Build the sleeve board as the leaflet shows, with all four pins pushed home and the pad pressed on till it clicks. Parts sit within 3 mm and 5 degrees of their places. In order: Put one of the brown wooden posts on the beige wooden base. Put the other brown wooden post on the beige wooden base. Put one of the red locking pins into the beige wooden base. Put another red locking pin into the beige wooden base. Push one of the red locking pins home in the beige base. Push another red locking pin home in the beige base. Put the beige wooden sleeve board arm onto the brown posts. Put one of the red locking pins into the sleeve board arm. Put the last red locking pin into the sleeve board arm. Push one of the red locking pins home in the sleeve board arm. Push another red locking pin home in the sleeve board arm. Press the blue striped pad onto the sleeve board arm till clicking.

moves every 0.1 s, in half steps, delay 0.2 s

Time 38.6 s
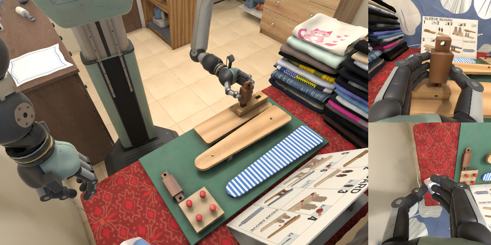C550 R436609300500600500584499555006t500487645i523511646m500511646r477511646e373508328 L552651415555501417417502445034t500546645i523494647m500495647r477494646e518588514

L498506501
L498508501
L497512502
L497516502
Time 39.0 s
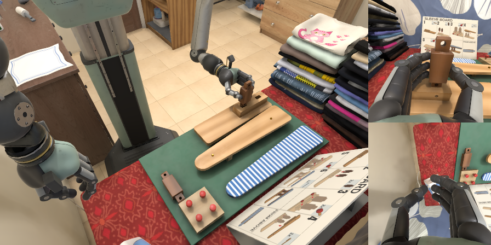C550 R436608300501600500584499555006t500487645i523511646m500511646r477511646e373508328 L552651415555500417417501445034t500546645i523494647m500495647r477495646e517589513

L500500500500500500500
L497498502503500501500
hold
hold
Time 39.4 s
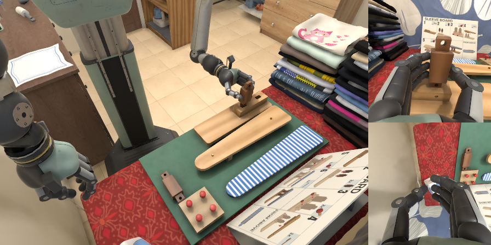C550 R436609300500600500584499555006t500487645i523511646m500511646r477511646e373508328 L552651415556500417417501444034t500546645i523494647m500495647r477494646e517589514

hold
hold
hold
L498498501
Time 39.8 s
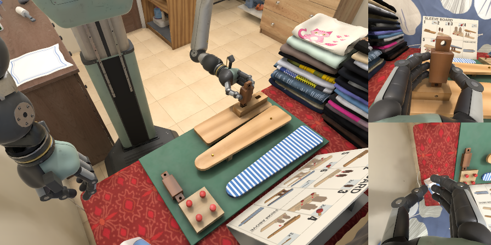C550 R436609300500600500584499555006t500487645i523511646m500511646r477511646e373508328 L552651415556500417417501444034t500546645i523494647m500495647r477494646e517589514

L498494501
L498494501500502500500
L497494499498502497500
L497498499498502497500
hold
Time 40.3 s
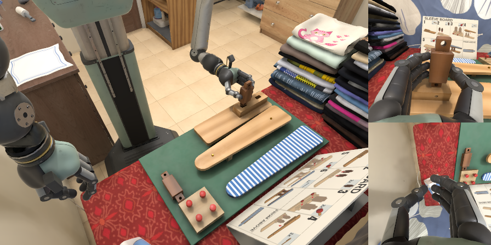C550 R436609300500600500584499555006t500487645i523511646m500511646r477511646e373508328 L552651414555500416416502445034t500546645i523494647m500495647r477494646e518588514

L498500501
L498502501
L498506501
L498508501
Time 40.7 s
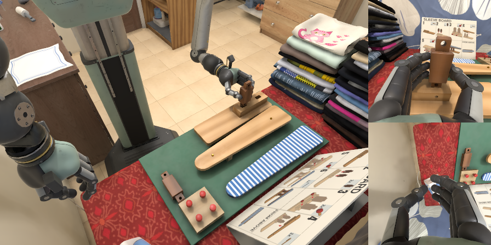C550 R436609300500600500584499555006t500487645i523511646m500511646r477511646e373508328 L552651414554499416416502446034t500546645i523494647m500495647r477494646e517589513

L498512501
L497514502
L498498501500500500500
L497498502
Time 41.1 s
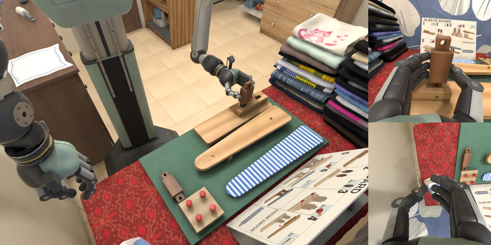C550 R436608300501600500584499555006t500487645i523511646m500511646r477511646e373508328 L552652414554498416416501445034t500546645i523494647m500495647r477494646e516590513

L498500501502500499500
L498498501
hold
hold
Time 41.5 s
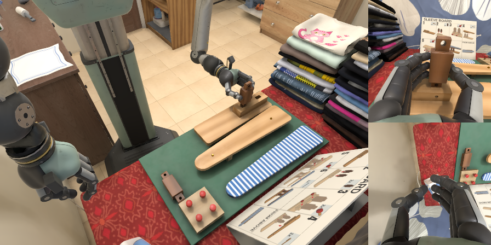C550 R437609300500600500584499555006t500487645i523511646m500511646r477511646e373508328 L552652414554499416416502446034t500546645i523494647m500495647r477494646e517590513

hold
L497500502
L497502502
L497504502
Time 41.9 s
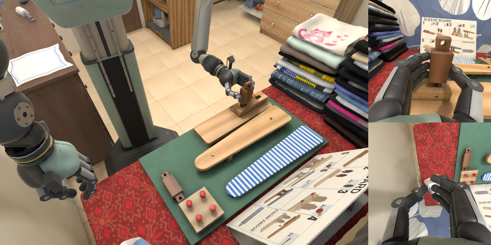C550 R436608300500600500584499555006t500487645i523511646m500511646r477511646e373508328 L552652414554499416416502446034t500546645i523494647m500495647r477494646e517590513

L497506502
hold
hold
L499500503i500508497m500519489r500509496
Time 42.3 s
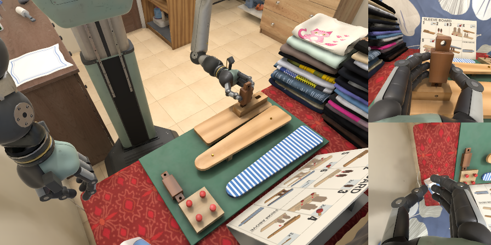C550 R436609300500600500584499555006t500487645i523511646m500511646r477511646e373508328 L552653414555498416416502445034t500546645i523494647m500495647r477494647e516591513

L498502504
hold
L497502502
hold
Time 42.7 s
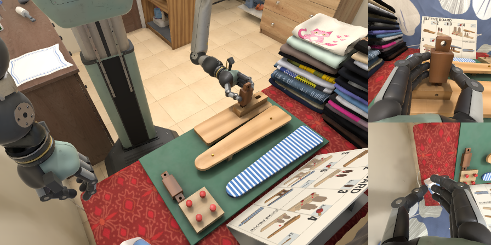C550 R436609300500600500584499555006t500487645i523511646m500511646r477511646e373508328 L552653414555498416416501445034t500546645i523494647m500495647r477495646e515591513

L499502503
hold
L497500502
L497502502
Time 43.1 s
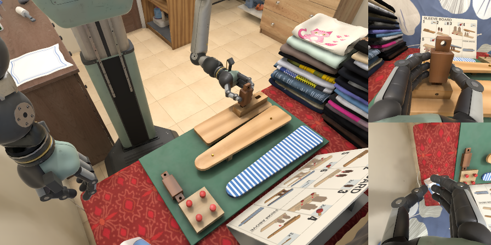C550 R436609300500600500584499555006t500487645i523511646m500511646r477511646e373508328 L552654414555498416416501445034t500547645i523494647m500495647r477495646e515591512

hold
hold
L498502501
hold
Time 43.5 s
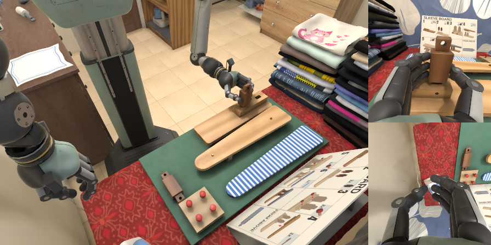C550 R436609300500600500584499555006t500487645i523511646m500511646r477511646e373508328 L552654414555498416416502445034t500546645i523494647m500495647r477495646e515592512

L498502504
L498502504
L498504501
L498504501
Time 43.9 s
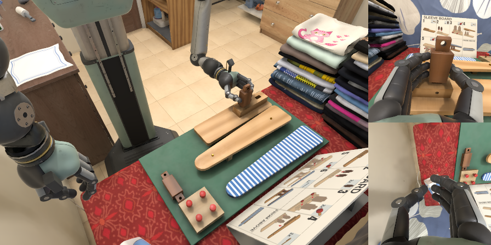C550 R436609300500600500584499555006t500487645i523511646m500511646r477511646e373508328 L552655414555498416416502445034t500546645i523494647m500495647r477495646e514592512

hold
L498500504
L498502504
hold
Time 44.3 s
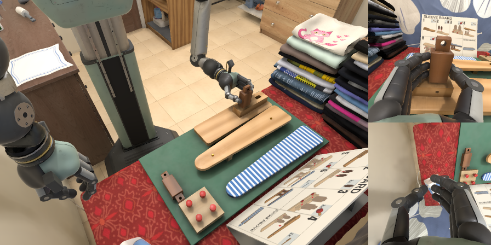C550 R436609300500600500584499555006t500487645i523511646m500511646r477511646e373508328 L552656414555498416416502445034t500546645i523494647m500495647r477495646e514593512

L498502501
hold
L498502504
hold
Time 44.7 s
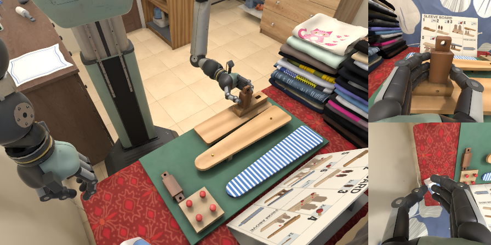C550 R436609300500600500584499555006t500487645i523511646m500511646r477511646e373508328 L552657414555498416416502445034t500546645i523494647m500495647r477495646e513593511

L497502502
L497502502
L498502504
L498502504
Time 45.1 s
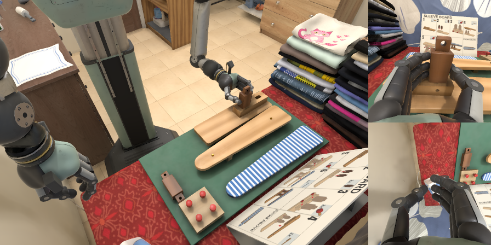C550 R436609300500600500584499555006t500487645i523511646m500511646r477511646e373508328 L552657414555498416416502445034t500546645i523494647m500495647r477495646e513594511

hold
L497502502
L497504502
hold
hold
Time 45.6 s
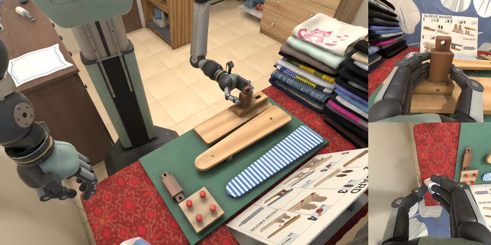C550 R436609300501600500584499555006t500487645i523511646m500511646r477511646e373508328 L552658414555498416416502445034t500546645i523494647m500495647r477495646e513594511

L498502504
L498500504
hold
L498498504
L498498501
hold
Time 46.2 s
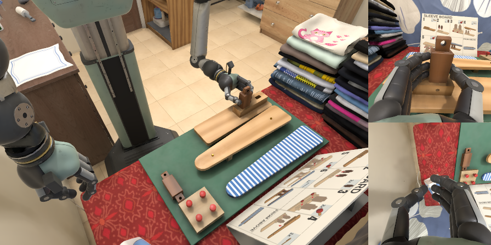C550 R436609300500600500584499555006t500487645i523511646m500511646r477511646e373508328 L552658414555498416416501445034t500546645i523494647m500495647r477495646e513594511

L499502503
hold
hold
L498504501
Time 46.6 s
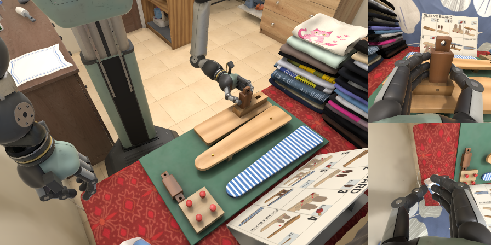C550 R436608300500600500584499555006t500487645i523511646m500511646r477511646e373508328 L552658414554498416416501445034t500547645i523494647m500495647r477495646e513594511

L498502501
L497500499
L496500501
L497498502
L495498503
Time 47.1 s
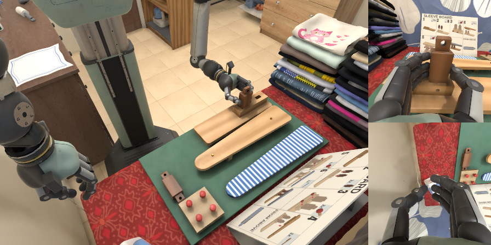C550 R436609300500600500584499555006t500487645i523511646m500511646r477511646e373508328 L552658414555498416416501445034t500546645i523494647m500495647r477495646e513594511

L494498502
L495496503
L496496505
L496500505
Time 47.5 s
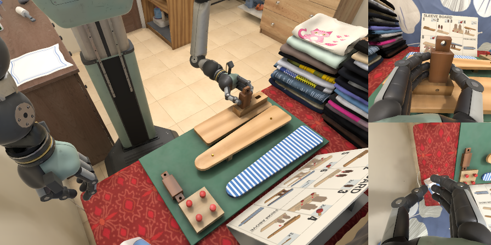C550 R436609300500600500584499555006t500487645i523511646m500511646r477511646e373508328 L552658414555498416416502445034t500546645i523494647m500495647r477494646e513594511

L497502502
L497504502
L496506505
hold
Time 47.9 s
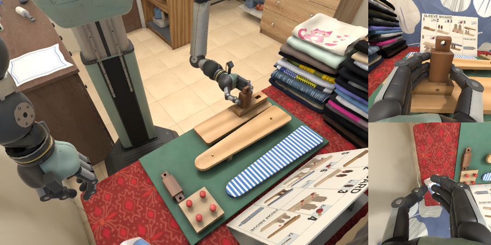C550 R436609300500600500584499555006t500487645i523511646m500511646r477511646e373508328 L552658414555498416416502445034t500546645i523494647m500495647r477495646e513594511

L496502505i500507497r500510495
L499500506
hold
L498502504
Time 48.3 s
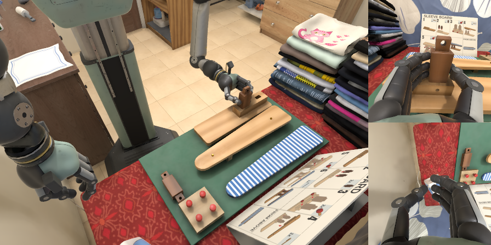C550 R436609300501600500584499555006t500487645i523511646m500511646r477511646e373508328 L552658414555498416416501445034t500547645i523494647m500495647r477495646e513594511

L498504504
L499504503
L499506503
L499504503
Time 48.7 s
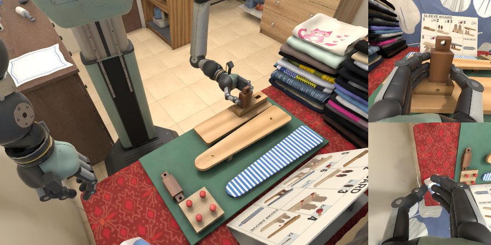C550 R436609300501600500584499555006t500487645i523511646m500511646r477511646e373508328 L552658414555498416416501445034t500547645i523494647m500495647r477495646e512594511

L502502503
L503502505
L504500502
L503498501
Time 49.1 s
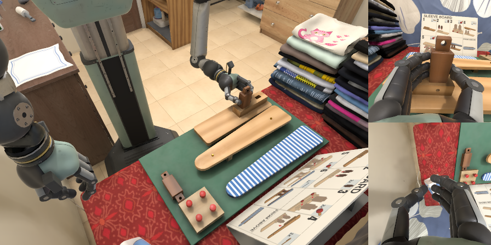C550 R436609300501600500584499555006t500487645i523511646m500511646r477511646e373508328 L552658414554498416416501446034t500547645i523494647m500495646r477495646e513594511

L501500502
L499502503
hold
L500504500
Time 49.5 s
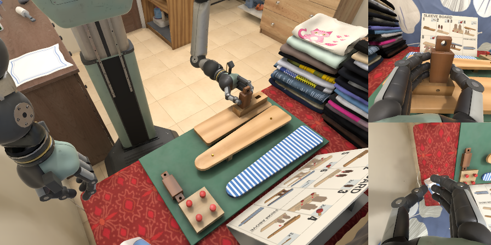C550 R436609300500600500584499555006t500487645i523511646m500511646r477511646e373508328 L552658414554498416416501446034t500547645i523494647m500495646r477495646e513594511

hold
L500502500
L501500497
L502500496
